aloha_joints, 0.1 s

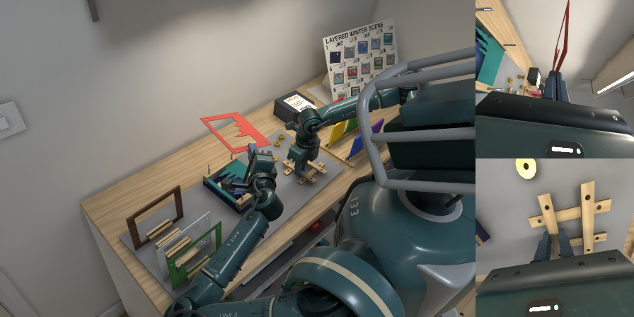R joints 92 59 -112 109 -96 70 -127, 418 -275 829, 0 1 -100, -3 -100 -1, 17. L joints 48 27 -68 126 -9 -52 -43, 463 -60 1036, 77 -63 -7, -10 -22 97, 1. Torso joints 368. Base. Camera 9 515 1694, 48 -55 -69, -73 -68 3
[0.831, 0.477, -1.191, 2.203, -0.160, -0.899, -0.751, 0.01, 1.597, 1.023, -1.952, 1.904, -1.672, 1.227, -2.213, 0.15, 0.368, 0.000, 0.000, 0.000]

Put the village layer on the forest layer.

[0.729, 0.376, -1.191, 2.178, -0.298, -0.987, -0.688, 0.00, 1.597, 1.023, -1.951, 1.904, -1.671, 1.226, -2.213, 0.00, 0.368, 0.000, 0.000, 0.000]
